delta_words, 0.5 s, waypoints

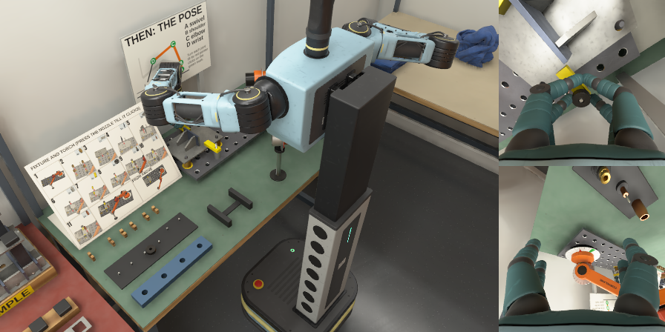R 311 946 1480, -50 87 6, -12 0 -99, 112, tips 19 -66 131, 19 66 131, -19 66 131, -19 -66 131. L -270 1028 1267, 0 100 0, -98 0 -18, 0, tips 19 6 127, 19 -5 127, -19 -20 131, -19 19 131. Base. Camera 1987, 0 70 71, 100 1 0

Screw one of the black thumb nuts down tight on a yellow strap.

R near 1 tipaway 0t500500500i500500500m500500500r500500500 L left 18 away 6 cw 62t500492496i500512494m500527488r500472487 B500500500
